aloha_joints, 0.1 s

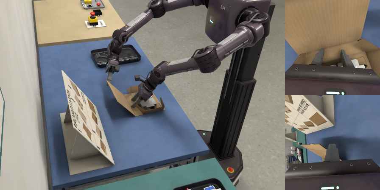R joints 67 30 -91 51 -29 25 -56, 688 -109 93, 36 67 -65, 2 -70 -72, 0. L joints 73 16 -116 78 -27 -33 -57, 578 3 18, 56 -18 -81, -30 -95 0, 48. Torso joints 854. Base. Camera 999 1229 1029, -29 -75 -59, -94 33 4
[1.270, 0.287, -2.021, 1.359, -0.468, -0.583, -0.992, 0.44, 1.166, 0.520, -1.587, 0.891, -0.499, 0.430, -0.981, 0.00, 0.854, 0.000, 0.000, 0.000]

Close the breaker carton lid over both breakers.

[1.258, 0.276, -2.028, 1.338, -0.466, -0.561, -1.002, 0.44, 1.182, 0.580, -1.581, 1.004, -0.544, 0.404, -0.965, 0.00, 0.854, 0.000, 0.000, 0.000]
